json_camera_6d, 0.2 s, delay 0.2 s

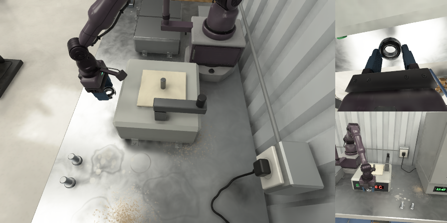R -226 -76 655, 11 52 85, -5 85 -52, 51. Camera 620, 3 -52 -85
{"arm": {"position": [-0.226, -0.076, 0.655], "rotation": [0.993, -0.012, -0.120, -0.053, 0.853, -0.519], "gripper": 0.051}}

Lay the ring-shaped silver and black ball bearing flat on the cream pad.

{"arm": {"position": [-0.215, -0.109, 0.599], "rotation": [0.993, -0.011, -0.119, -0.052, 0.853, -0.519], "gripper": 0.041}}
